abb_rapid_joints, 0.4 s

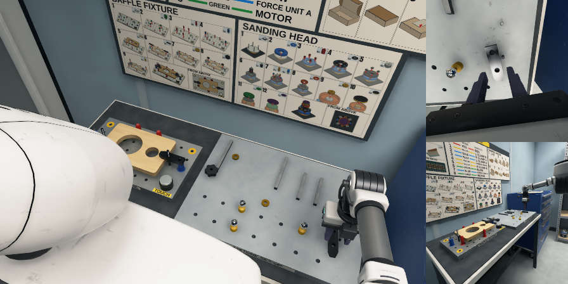R joints 95 101 -99 106 -82 78 0, 602 -334 70, 0 0 -100, 16 -99 0, 38. Torso joints 556. Base. Camera 97 -208 887, 62 27 -74, 39 -92 0
MoveAbsJ [94.6,100.7,-99.4,105.5,-82.2,78.0,0.3], vmax, fine, tool0;
g_MoveTo 37.8;
Set_torso [556.3];
Set_base [0.0,0.0,0.0];

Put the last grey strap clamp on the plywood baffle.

MoveAbsJ [94.2,98.9,-101.8,105.5,-84.5,76.2,0.0], vmax, fine, tool0;
